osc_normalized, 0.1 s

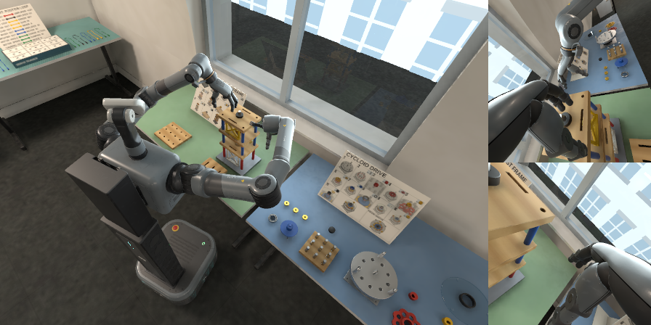R 539 -360 306, 0 0 -100, 100 0 0, 96, tips 17 -13 122, 29 106 123, 6 107 125, -18 107 121. L 496 -108 443, 1 0 -100, -28 96 0, 70, tips 17 -3 124, 27 -90 125, 6 -90 125, -13 -41 66. Base. Camera -325 -618 1207, 57 27 -78, 46 -89 3

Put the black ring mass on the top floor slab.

[0.000, 0.000, 0.000, 0.000, 0.000, 0.000, -1.00, 0.000, 0.000, 0.000, 0.000, 0.000, 0.000, 0.000, 0.000, 0.000, 0.000, 0.000, 0.000, -0.100, 0.078, -0.001, 0.000, 0.000, 0.000, -0.46, 0.000, 0.000, 0.000, 0.000, 0.000, 0.000, 0.000, 0.000, 0.000, 0.000, 0.000, 0.000, 0.000, 0.000, 0.000]
